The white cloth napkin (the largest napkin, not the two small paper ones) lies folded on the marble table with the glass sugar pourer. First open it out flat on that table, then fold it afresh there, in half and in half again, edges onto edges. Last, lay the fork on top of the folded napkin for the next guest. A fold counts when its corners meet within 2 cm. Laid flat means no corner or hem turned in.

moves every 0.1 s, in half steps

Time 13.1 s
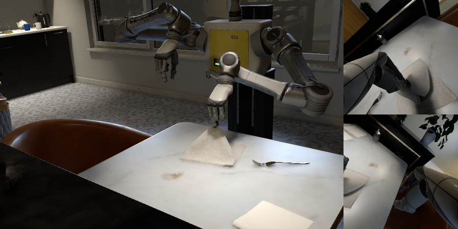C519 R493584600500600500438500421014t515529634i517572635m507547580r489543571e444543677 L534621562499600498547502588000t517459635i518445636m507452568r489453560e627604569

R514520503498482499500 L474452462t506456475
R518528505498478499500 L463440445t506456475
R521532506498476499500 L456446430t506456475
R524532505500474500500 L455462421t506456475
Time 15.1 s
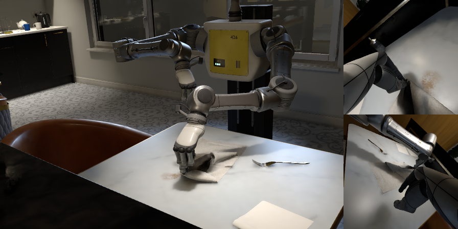C519 R513614601500600498513498401014t515529634i517572635m507547580r489543571e441566680 L503636505499600499548501588000t517459635i518445636m507452568r489453560e595597568

L501500503t506456475
Lt506456475
R502500501 Lt506457476i510543472
R508502497500498500500 Lt504468484i507531482m500500502r500501502
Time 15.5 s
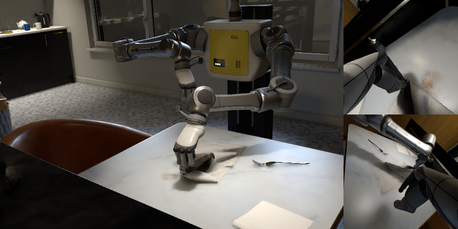C519 R513614601500600498513498401014t515529634i517572635m507547580r489543571e441566680 L503637505499600498547502588000t517459635i518445636m507452568r489453560e595597568

R516504491500494500500 Lt500492495i501505495m500501507r500503507
R527510480500490500500 Lt498509499i498486499m500501508r500502506
R538514474500488500500 Lt498513500i498483500r500503508
R542516469498486499500 Lt497515501i498483501r500501506
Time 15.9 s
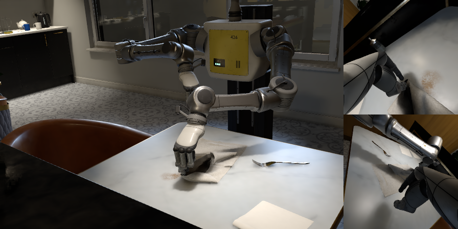C519 R518616597500600499519499402014t515529634i517572635m507547580r489543571e444568675 L503637505499600498547502588005t516465633i517434634m507453576r489456568e595597568

R544516470498484499500 Lt499506501i499494501m500500502
R544516470498484499500 Lm500500502
R542516469498484499500e530524467 L499494502m500500502
R542516469498484499500e532526467 L498480499t500499500m500500502
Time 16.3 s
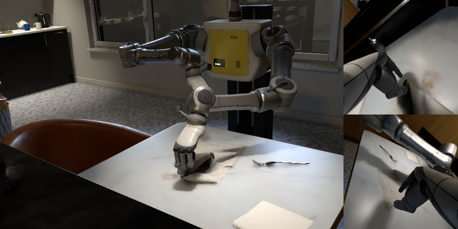C519 R527620590500600499530498405014t515529634i517572635m507547580r489543571e450571667 L503637505499600498547502588015t515471634i516427636m507453578r489457572e595597568

R542518469500486500500 L499460497i500501500m500500502
R542518469500486500500 L510432497501500503500e506466485
R544516470498484499500 L527416502502500505500e527464480
R544516470498484499500 L561432513508500514500e571486482
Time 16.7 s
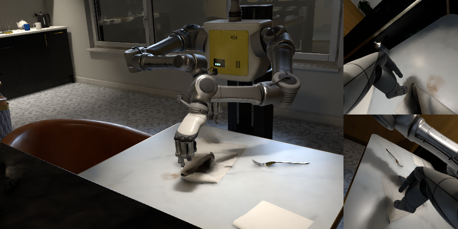C519 R536624583501600499541499409014t515529634i517572635m507547580r489543571e457574660 L504625504497600499547502588014t515471634i516428636m507453580r489457572e598591565

R544516470498484499500 L593464525512500520500
R544516470498484499500 L613484530513498522500
R541516471498486499500 L614488533513498522500
R535518477498490499500 L611490534515500523500
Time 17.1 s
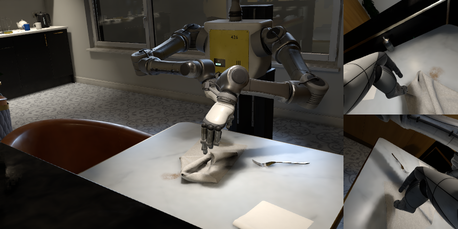C519 R545628576501600499551499414014t515529634i517572635m507547580r489543571e465577653 L524620509482598506546503589014t515471634i516428636m507453580r489457572e624595565

R529520481498494499500 L611490534515502523500
R525522486498496499500 L611492534515500523500
R523522490 L610492536513500522500
R521520491 L609494540515500523500e626492551
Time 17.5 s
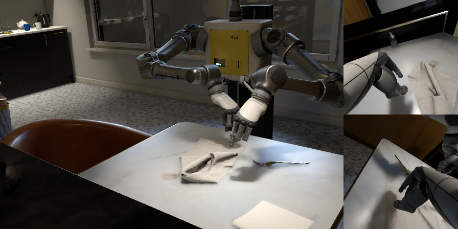C519 R551633572501600499554498416014t515529634i517572635m507547580r489543571e471580650 L546618516466593514546503589014t515471634i516428636m507453580r489457572e651598572

R520518493e522506487 L604500548514500520500
R515516495e518492486 L583512568509500514500
R510510497e510488491 L559526587506502507500
Re507494494 L537536598
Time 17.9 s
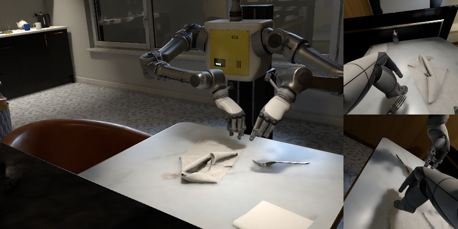C519 R554636570501600499554498416014t515529634i517572635m507547580r489543571e474579648 L563620529457588520546502589014t515471634i516428636m507453580r489457572e673597585

L527540602
L521542607502500501500
L518542603
L508546585
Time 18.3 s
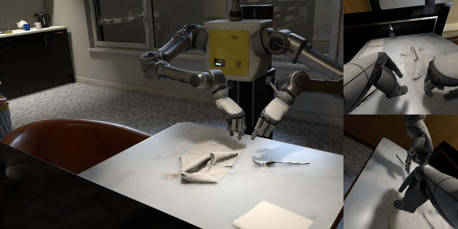C519 R554636570501600498554498416014t515529634i517572635m507547580r489543571e474579648 L568629550456588520545502589014t515471634i516428636m507453580r489457572e683603597

L495550562
R499500502 L488542538
L487528518
L493512508
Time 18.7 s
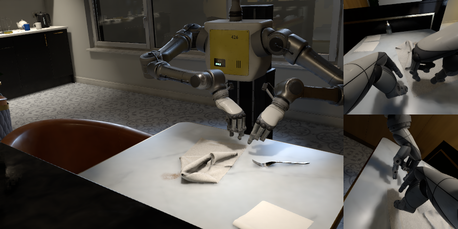C519 R554637570501600498554498416014t515529634i517572635m507547580r489543571e474579648 L567637559456587521546502589014t515471634i516428636m507453580r489457572e682611603

hold
hold
hold
R499502502 L496502505
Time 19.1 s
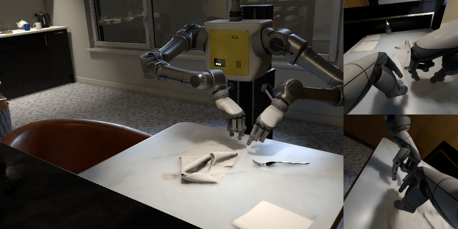C519 R554637570501600498554498416014t515529634i517572635m507547580r489543571e474579648 L567638559456587521546502589014t515471634i516428636m507453580r489457572e682612603

R499508502 L490508509500498500500
R499518502 L483514517
R497524501 L479518522500498500500
R497526501 L482520519500498500500
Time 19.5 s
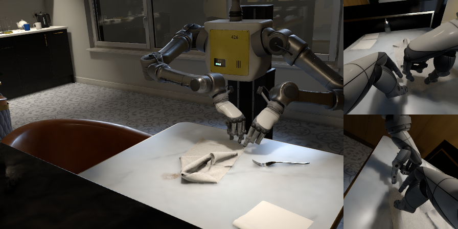C519 R554641570501600498554498416014t515529634i517572635m507547580r489543571e474581648 L563641562456587521545501590014t515471634i516428636m507453580r489457572e679616604

R499522504 L489522513
R500516504 L495518507
R501510503 L500512504
L501504503
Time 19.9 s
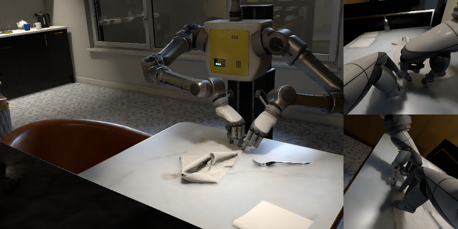C519 R554644570501600498554498416014t515529634i517572635m507547580r489543571e475583648 L562645563456587521544501590013t515470634i516428636m507453580r489457572e678620606

hold
R499498502
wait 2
L499502502
R499500504
R493500506 L499504502
R488500508
